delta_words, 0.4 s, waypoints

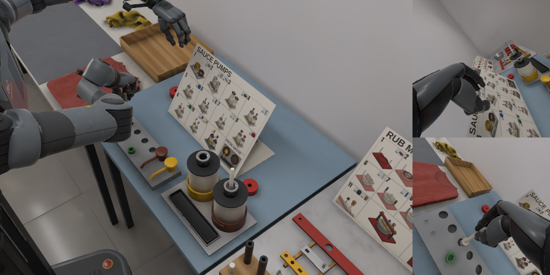R -294 951 1068, 0 100 0, 50 0 86, 2, tips 17 35 123, 24 52 125, 6 55 124, -14 42 57. L -98 764 1136, 28 93 -24, -71 37 60, 34, tips 16 -21 124, 26 -72 125, 6 -72 125, -13 -40 66. Base. Camera 1967, 0 74 68, 100 0 0

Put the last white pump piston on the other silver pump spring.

R right 21 up 58 near 22 tipaway 1 cw 3 tipleft 1 close 2t502512496i499492497m500494498r500501500 L right 0t500501500i500499500m500500500r500500500 B500500500
